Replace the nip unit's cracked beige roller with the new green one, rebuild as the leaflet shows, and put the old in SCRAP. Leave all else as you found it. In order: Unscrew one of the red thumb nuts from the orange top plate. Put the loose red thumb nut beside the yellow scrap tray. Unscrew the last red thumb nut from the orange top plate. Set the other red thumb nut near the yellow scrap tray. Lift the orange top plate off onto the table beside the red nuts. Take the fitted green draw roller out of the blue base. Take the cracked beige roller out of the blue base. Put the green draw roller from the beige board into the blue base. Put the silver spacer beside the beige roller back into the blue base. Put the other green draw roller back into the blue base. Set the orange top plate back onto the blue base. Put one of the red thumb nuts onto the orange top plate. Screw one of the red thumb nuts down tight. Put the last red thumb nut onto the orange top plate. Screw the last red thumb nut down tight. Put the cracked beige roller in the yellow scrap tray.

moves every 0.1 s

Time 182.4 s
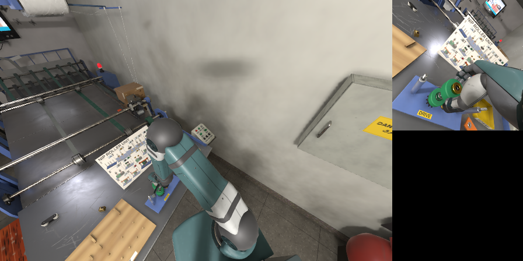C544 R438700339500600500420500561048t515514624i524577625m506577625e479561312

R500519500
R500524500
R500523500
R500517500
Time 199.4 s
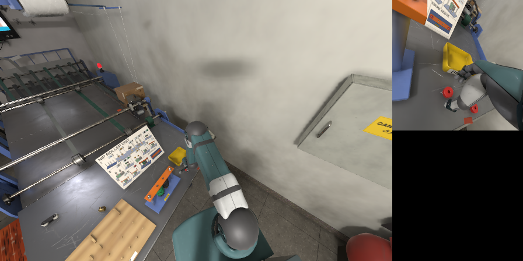C544 R480732389500600500462500592060t515509624i524584625m506584625e501593348

hold
R500507500t500505500i500495500m500495500
R500514500
R500518499t500505500i500495500
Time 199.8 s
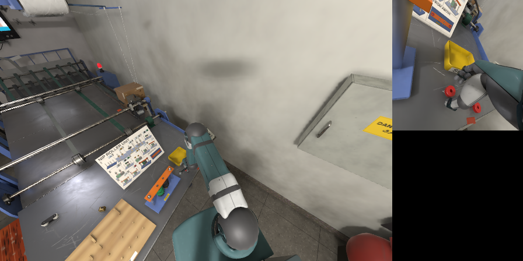C544 R480735389500600500462500592053t515512624i524581625m506580625e500596349

R500517500t500503500i500499500
R500512500t500511499i499495500m500495499
Rt500504500i500497500m500497500
Rt500499500i500499500m500501500
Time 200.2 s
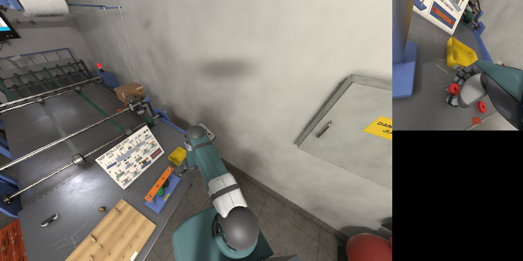C544 R480740389500600500462500592041t515520624i524576626m506576625e500601349

Ri500502500m500502501
Rt500503500i500495500m500495500
Ri500495500m500495500
Ri500495500m500495500
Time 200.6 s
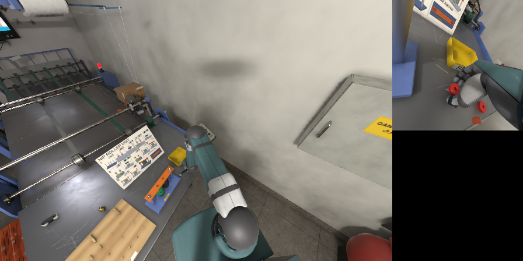C544 R480740389500600500462500592037t515521624i524573626m506573625e500601350

Rt500504500i500494500m500495500
Rt500504500m500495500
Ri500494500m500495500
Rt500504500i500494500m500495500
